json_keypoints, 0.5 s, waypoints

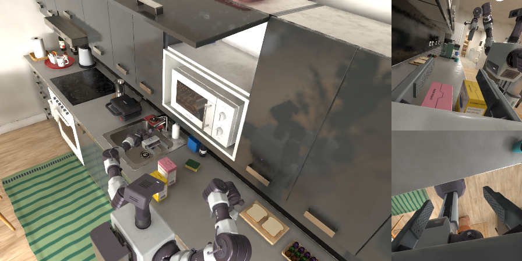R 327 -208 356, 0 0 -100, 0 -100 0, 104. L 457 430 257, 0 -99 14, -100 0 0, 86. Camera -297 -600 1459, 55 55 -63, 75 -66 9
{"right": {"points": [326.8, -208.6, 476.4, 326.8, -146.5, 356.5, 326.7, -270.5, 356.4]}, "left": {"points": [457.3, 549.3, 240.3, 404.3, 430.5, 256.5, 510.0, 430.4, 256.6]}}

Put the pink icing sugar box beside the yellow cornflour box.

{"right": {"points": [327.3, -209.0, 476.2, 327.4, -146.8, 356.4, 327.3, -270.8, 356.1]}, "left": {"points": [455.8, 555.3, 253.6, 402.6, 436.5, 270.0, 508.4, 436.3, 270.2]}}
